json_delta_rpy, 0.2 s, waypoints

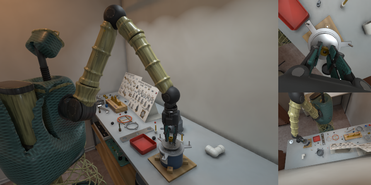R 216 -688 171, 0 0 -100, 13 -99 0, 25. Base. Camera -473 -922 667, 82 48 -32, 49 -87 -7

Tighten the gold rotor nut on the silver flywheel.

{"arm": {"rotation": {"roll": -0.3, "pitch": 0.3, "yaw": -49.8}, "grip": 0.10}, "base": {"forward": 0.1, "left": 0.0, "turn_left": 0.1}}
